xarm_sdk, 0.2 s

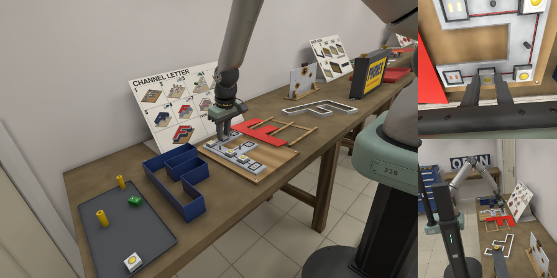R 173 -495 821, 0 -21 -98, 100 0 0, 23. Camera 608 34 1148, -51 -73 -44, -78 62 -12
arm.set_servo_cartesian([173.4, -495.3, 820.7, 179.8, 12.0, 90.0])
arm.set_gripper_position(178)

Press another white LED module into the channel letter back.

arm.set_servo_cartesian([173.4, -495.2, 818.7, 179.8, 12.0, 90.0])
arm.set_gripper_position(0)
